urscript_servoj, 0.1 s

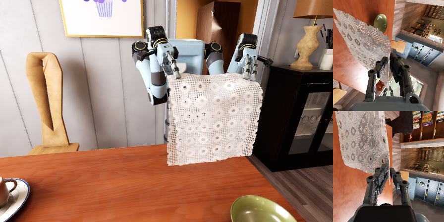R joints 51 -13 114 0 -110 -92, 607 -136 402, 78 22 -59, 60 2 80, 3. L joints 49 -6 115 15 -107 -87, 607 134 391, 75 -35 -56, 60 0 80, 5. Torso joints 407. Camera 1190 -276 527, -91 16 -38, 17 99 2
servoj([0.8882, -0.2235, 1.9980, 0.0030, -1.9149, -1.6043]) # right
rq_move(248) # right
servoj([0.8495, -0.1104, 2.0003, 0.2629, -1.8629, -1.5117]) # left
rq_move(242) # left
set_torso([0.407])

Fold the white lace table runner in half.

servoj([0.9598, -0.2067, 1.8315, -0.0061, -1.8482, -1.5863]) # right
rq_move(250) # right
servoj([0.9243, -0.1231, 1.8407, 0.2017, -1.8098, -1.5248]) # left
rq_move(244) # left
